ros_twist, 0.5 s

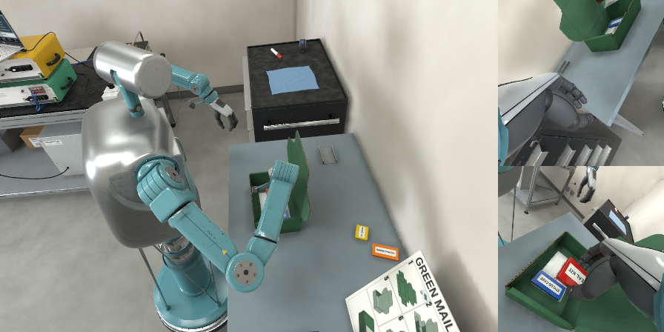R 395 -206 151, -1 -1 -100, 32 95 -1, 46, tips 15 14 125, 21 75 125, 4 76 126. L 375 264 117, 0 0 -100, -71 70 0, 23, tips 15 -28 124, 21 -66 125, 4 -66 125. Base. Camera 113 -855 988, 21 68 -70, 92 -38 -9

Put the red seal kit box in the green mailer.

right_twist: {linear: {x: 0.030, y: 0.190, z: -0.092}, angular: {x: 0.00, y: -0.01, z: 0.01}}
right_gripper: {position: 0.032}
right_thumb: {thumb_x: 0.000, thumb_y: 0.000, thumb_z: 0.000}
right_index: {index_x: 0.000, index_y: 0.000, index_z: 0.000}
right_middle: {middle_x: 0.000, middle_y: 0.000, middle_z: 0.000}
left_twist: {linear: {x: 0.000, y: 0.000, z: 0.000}, angular: {x: 0.00, y: 0.00, z: 0.00}}
left_gripper: {position: 0.024}
left_thumb: {thumb_x: 0.000, thumb_y: 0.000, thumb_z: 0.000}
left_index: {index_x: 0.000, index_y: 0.000, index_z: 0.000}
left_middle: {middle_x: 0.000, middle_y: 0.000, middle_z: 0.000}
cmd_vel: {linear: {x: 0.000, y: 0.000}, angular: {z: 0.000}}
